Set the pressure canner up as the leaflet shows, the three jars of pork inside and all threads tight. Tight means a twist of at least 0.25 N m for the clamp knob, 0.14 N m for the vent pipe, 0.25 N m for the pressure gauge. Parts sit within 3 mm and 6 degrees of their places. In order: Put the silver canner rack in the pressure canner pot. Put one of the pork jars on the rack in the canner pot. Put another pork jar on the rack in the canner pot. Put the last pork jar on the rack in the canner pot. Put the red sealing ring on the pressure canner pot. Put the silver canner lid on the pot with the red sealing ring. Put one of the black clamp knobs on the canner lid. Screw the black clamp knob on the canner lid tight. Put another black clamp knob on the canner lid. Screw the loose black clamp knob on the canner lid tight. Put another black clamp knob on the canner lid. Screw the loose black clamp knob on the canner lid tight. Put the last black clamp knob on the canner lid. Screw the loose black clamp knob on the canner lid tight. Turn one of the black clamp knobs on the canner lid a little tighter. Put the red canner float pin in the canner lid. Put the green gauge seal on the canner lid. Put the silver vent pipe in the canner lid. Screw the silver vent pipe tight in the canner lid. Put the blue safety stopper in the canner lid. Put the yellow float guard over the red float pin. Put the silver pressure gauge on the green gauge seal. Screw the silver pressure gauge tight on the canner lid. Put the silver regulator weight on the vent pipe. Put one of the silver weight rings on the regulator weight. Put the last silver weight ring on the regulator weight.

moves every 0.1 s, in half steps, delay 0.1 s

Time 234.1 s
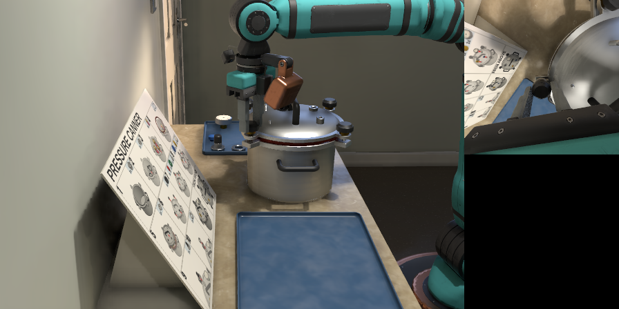C524 R512601512500600500579500562036

R502498501499660502500
R502498501500660500500
R502496501500660500500
R502496502500660500500
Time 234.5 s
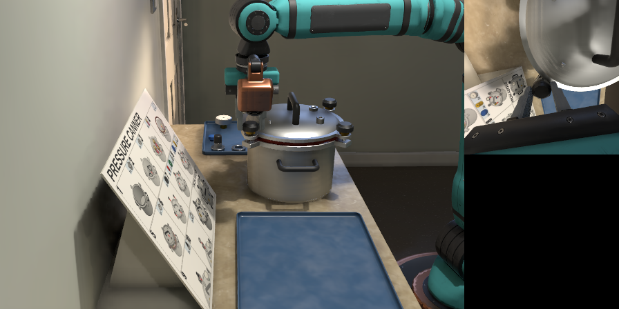C524 R512601512500600500599500484036

R502496502500658502500
R503498501501658502500
R503498501501658502500
R504498501500660500500
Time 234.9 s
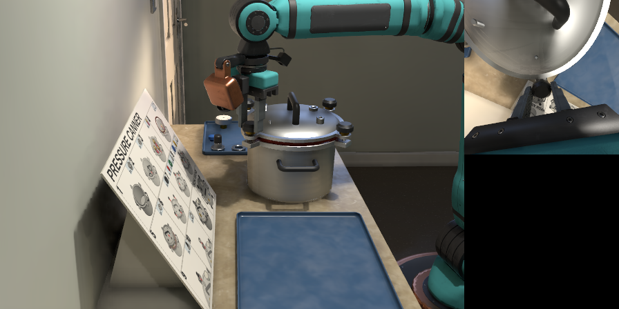C524 R511601512500600500556500417036

R502498501500660500500
R502498501500660500500
R502496502500660500500
R502496502500658500500
